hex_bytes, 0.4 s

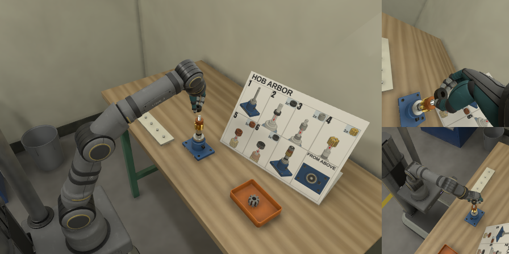R 29 581 788, 0 100 0, 39 0 92, 24, tips 13 21 104, 20 57 105, 5 57 105. Base. Camera 781, 1 65 76, 100 -1 0

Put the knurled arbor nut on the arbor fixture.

7E48038CB80280074FE33800800800800800800800800800800800800
